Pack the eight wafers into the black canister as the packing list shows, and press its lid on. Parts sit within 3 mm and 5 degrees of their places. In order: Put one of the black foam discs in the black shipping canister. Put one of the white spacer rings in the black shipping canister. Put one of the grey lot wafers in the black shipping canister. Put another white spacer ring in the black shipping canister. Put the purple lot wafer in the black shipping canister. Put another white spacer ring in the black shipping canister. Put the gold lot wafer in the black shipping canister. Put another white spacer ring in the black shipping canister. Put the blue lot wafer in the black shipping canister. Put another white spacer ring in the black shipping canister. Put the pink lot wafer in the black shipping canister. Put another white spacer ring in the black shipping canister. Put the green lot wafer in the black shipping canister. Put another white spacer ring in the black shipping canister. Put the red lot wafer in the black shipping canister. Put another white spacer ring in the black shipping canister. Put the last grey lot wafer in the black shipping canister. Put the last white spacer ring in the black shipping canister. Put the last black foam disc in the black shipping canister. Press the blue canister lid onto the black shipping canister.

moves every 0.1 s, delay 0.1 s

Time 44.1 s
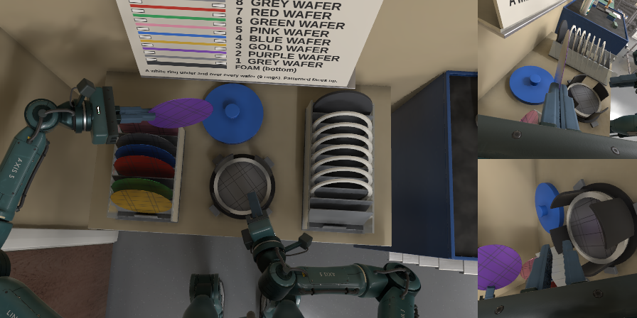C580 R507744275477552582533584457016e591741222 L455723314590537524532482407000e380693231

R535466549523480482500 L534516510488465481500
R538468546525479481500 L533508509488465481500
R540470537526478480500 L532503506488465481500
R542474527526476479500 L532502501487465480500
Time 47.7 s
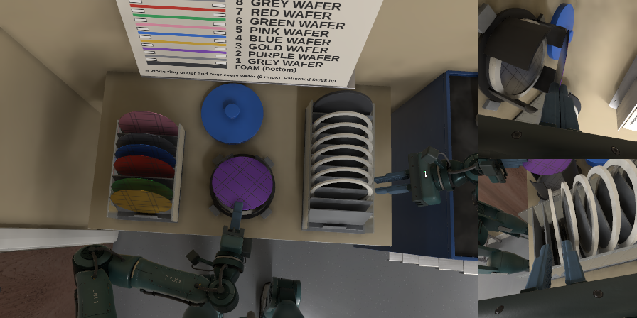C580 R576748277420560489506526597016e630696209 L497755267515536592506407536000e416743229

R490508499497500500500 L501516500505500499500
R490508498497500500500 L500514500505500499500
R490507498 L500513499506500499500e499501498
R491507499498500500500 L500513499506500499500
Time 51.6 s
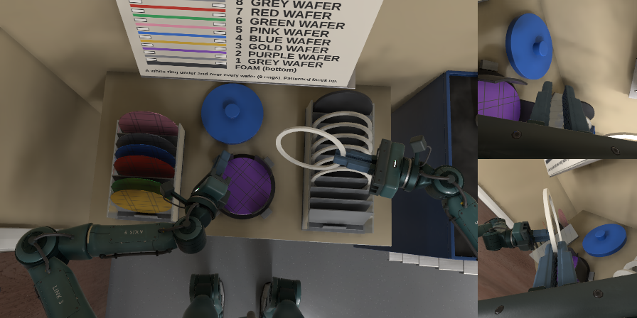C580 R542720293410513542543542580004e630699206 L483738303534539585556418515016e394715239

R474511519486529510500 L466467545525524517500
R475511516486528509500 L466471534526527518500
R475510513486527509500 L467478521524528519500
R474510509485527510500e483525520 L468486510522530521500
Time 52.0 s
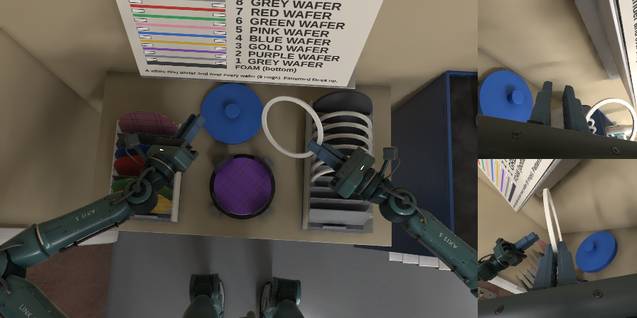C580 R531724300432513573562564546004e627706210 L469726316560521577571441461016e380700229

R474509504485526510500e476532523 L470493500520531522500
R475507498485525511500 L474500490517532522500
R474505492485525512500 L477504483515533522500
R473503485485525514500 L478507476513533523500
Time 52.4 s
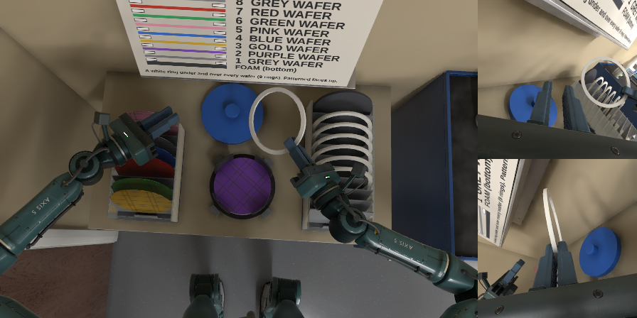C580 R519726297460523589559581505004e614720221 L457726311583530547554479418016e375693223

R473503477485524515500 L479510470511533523500
R474505469484523516500 L476512465509534523500
R473506461483522517500 L469515458507535524500
R475510457485520517500 L459516454504529521500
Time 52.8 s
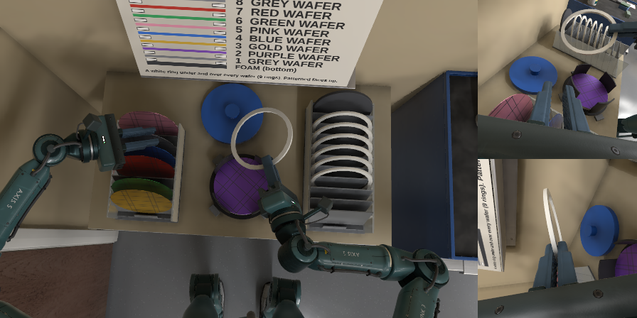C580 R508728285481537591536589472004e588738228 L447730298584552514515502401016e374689221

R477516457487518516500 L451516454501520516500
R481521462490515514500 L450516457499513512500
R486526472495512511500 L452516461496506510500
R492526483498509507500 L461515468494502507500
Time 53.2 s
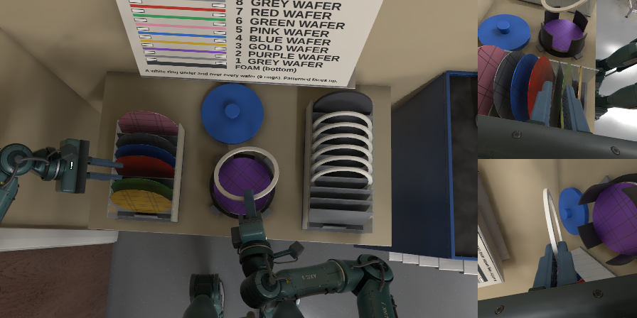C580 R500737268494547588506588453004e570749222 L423738277572569496494501400016e369687209

R495520490500505504500 L474512478493500504500
R497512495500503502500 L485509488494500502500
R499505498 L494504495
hold
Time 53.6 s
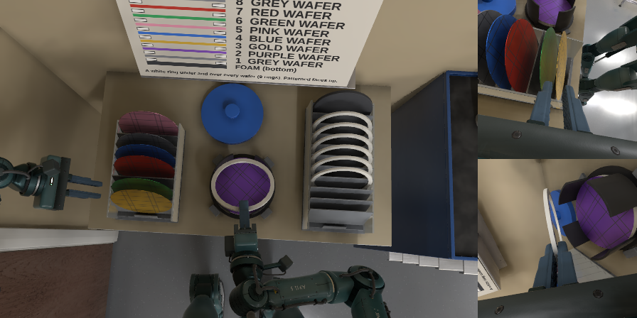C580 R499742266496547588502588453004e568752218 L417740273571570492494494400016e368687205

hold
R500500500
hold
R500501500 L500501500
R500507501502500500500 L502502500498500501500
R500514502504500500500e511499497 L504504501495500501500
